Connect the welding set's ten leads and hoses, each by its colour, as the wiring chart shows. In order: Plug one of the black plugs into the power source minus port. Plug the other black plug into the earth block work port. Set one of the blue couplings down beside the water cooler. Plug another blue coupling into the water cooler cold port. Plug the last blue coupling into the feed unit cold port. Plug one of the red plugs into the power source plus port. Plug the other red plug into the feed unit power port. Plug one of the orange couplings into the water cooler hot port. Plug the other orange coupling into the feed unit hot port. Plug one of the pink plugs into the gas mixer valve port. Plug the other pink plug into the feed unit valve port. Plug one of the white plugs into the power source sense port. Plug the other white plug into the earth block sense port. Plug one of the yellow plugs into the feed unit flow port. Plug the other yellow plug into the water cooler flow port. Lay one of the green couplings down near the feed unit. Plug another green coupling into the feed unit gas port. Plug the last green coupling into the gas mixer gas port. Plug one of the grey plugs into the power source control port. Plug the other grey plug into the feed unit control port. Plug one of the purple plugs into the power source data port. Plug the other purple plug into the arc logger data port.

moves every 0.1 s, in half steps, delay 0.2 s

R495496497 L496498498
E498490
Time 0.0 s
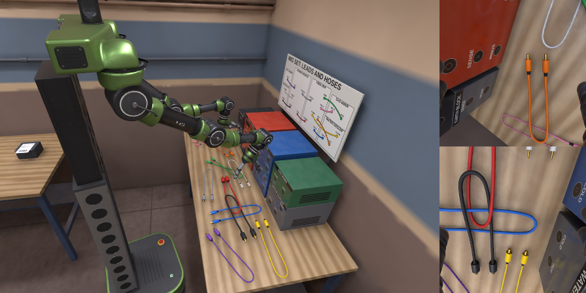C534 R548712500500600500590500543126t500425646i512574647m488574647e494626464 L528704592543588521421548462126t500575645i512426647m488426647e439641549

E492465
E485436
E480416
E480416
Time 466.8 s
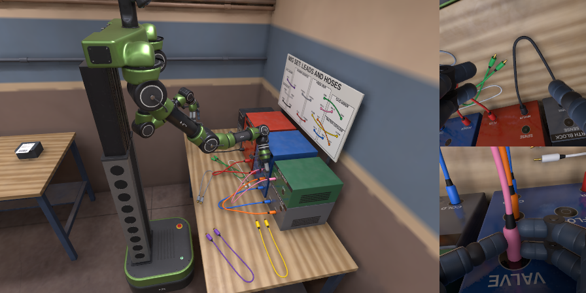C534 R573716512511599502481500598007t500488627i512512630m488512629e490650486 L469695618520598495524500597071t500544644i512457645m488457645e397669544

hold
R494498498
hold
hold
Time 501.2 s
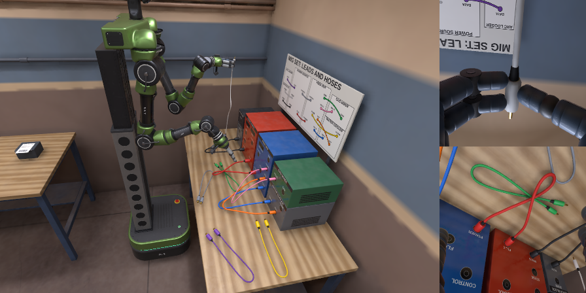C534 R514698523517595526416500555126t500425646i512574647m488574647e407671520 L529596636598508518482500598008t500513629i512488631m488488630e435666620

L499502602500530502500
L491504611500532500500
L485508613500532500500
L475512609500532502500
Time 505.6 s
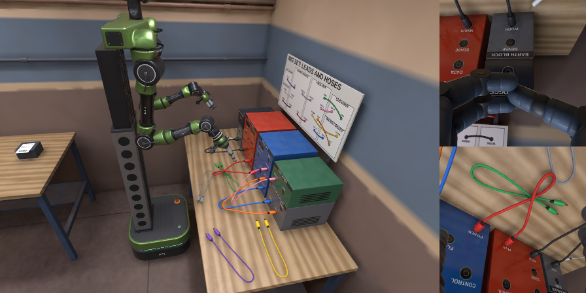C534 R514698523517595526416500555126t500425646i512574647m488574647e407671520 L501684653567574500500500600000t500505628i512495629m488496630e382671626

hold
hold
hold
hold
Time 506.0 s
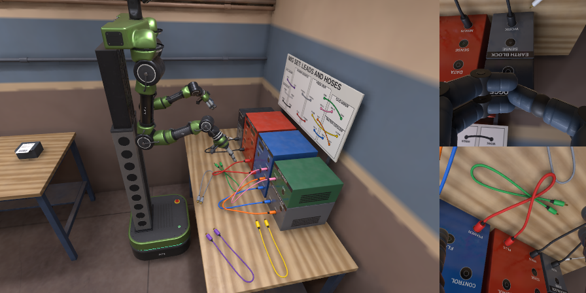C534 R514698523517595526416500555126t500425646i512574647m488574647e407671520 L501684653567574500500500600000t500505628i512495629m488496630e382671626

hold
hold
hold
hold
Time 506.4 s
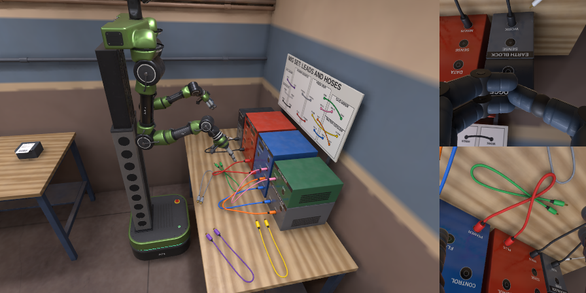C534 R514698523517595526416500555126t500425646i512574647m488574647e407671520 L501684653567574500500500600000t500505628i512495629m488496630e382671626

hold
hold
hold
hold
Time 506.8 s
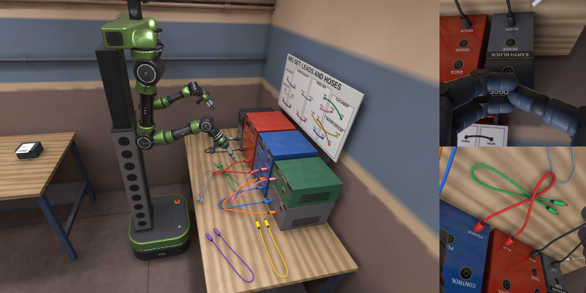C534 R514698523517595526416500555126t500425646i512574647m488574647e407671520 L501684653567574500500500600000t500505628i512495629m488496630e382671626

hold
hold
hold
hold
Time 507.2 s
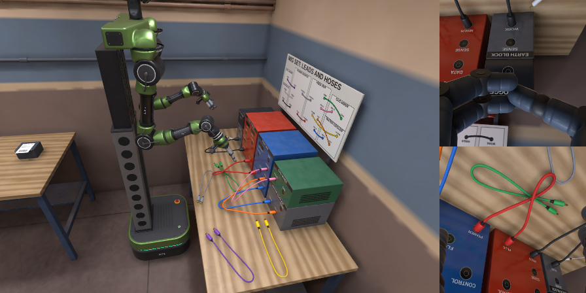C534 R514698523517595526416500555126t500425646i512574647m488574647e407671520 L501684653567574500500500600000t500505628i512495629m488496630e382671626

hold
hold
hold
hold
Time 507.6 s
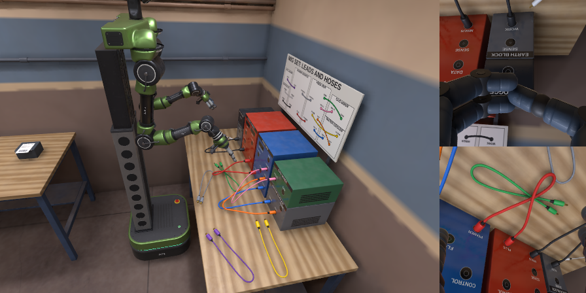C534 R514698523517595526416500555126t500425646i512574647m488574647e407671520 L501684653567574500500500600000t500505628i512495629m488496630e382671626

hold
hold
hold
hold
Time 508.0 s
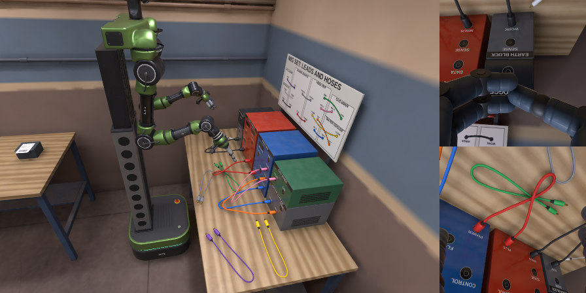C534 R514698523517595526416500555126t500425646i512574647m488574647e407671520 L501684653567574500500500600000t500505628i512495629m488496630e382671626

hold
hold
hold
hold
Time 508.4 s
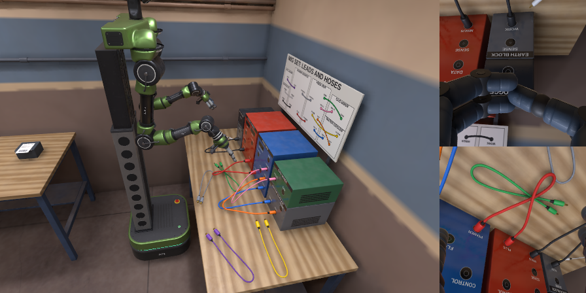C534 R514698523517595526416500555126t500425646i512574647m488574647e407671520 L501684653567574500500500600000t500505628i512495629m488496630e382671626

hold
hold
hold
hold
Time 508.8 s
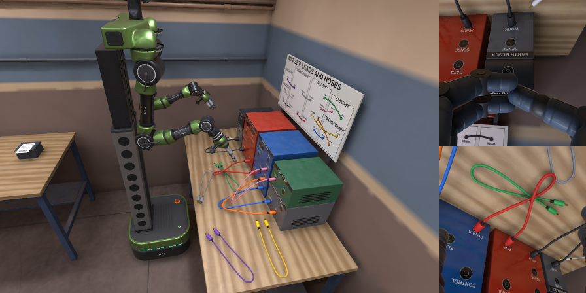C534 R514698523517595526416500555126t500425646i512574647m488574647e407671520 L501684653567574500500500600000t500505628i512495629m488496630e382671626

hold
hold
L498502502500500504500t500499500i500501500m500501500
L498506504500500508500
